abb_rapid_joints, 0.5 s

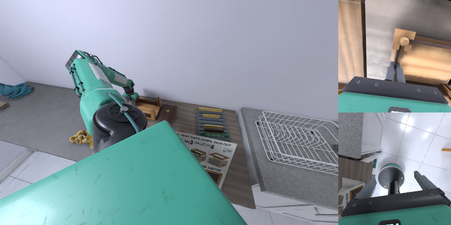R joints 76 73 -78 129 86 -91 76, 429 -330 293, 0 0 -100, -34 -94 0, 110. L joints 66 97 -120 67 121 -44 -1, 210 847 57, -1 0 -100, 69 -73 0, 5. Torso joints 822. Base. Head 58 48. Camera 94 68 751, 35 57 -75, 85 -53 0
T_ROB_R: MoveAbsJ [76.2,72.9,-78.1,129.3,86.0,-91.4,75.6], vmax, fine, tool0;
T_ROB_R: g_MoveTo 110.0;
T_ROB_L: MoveAbsJ [65.7,97.4,-119.7,67.3,121.0,-43.8,-1.1], vmax, fine, tool0;
T_ROB_L: g_MoveTo 4.8;
Set_torso [821.6];
Set_base [0.0,0.0,0.0];
Set_head [58.0,48.1];

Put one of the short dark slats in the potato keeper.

T_ROB_L: MoveAbsJ [65.4,96.3,-121.0,66.3,123.0,-42.9,-2.2], vmax, fine, tool0;
T_ROB_L: g_MoveTo 23.8;
Set_base [0.0,-0.1,0.0];
Set_head [57.9,48.1];
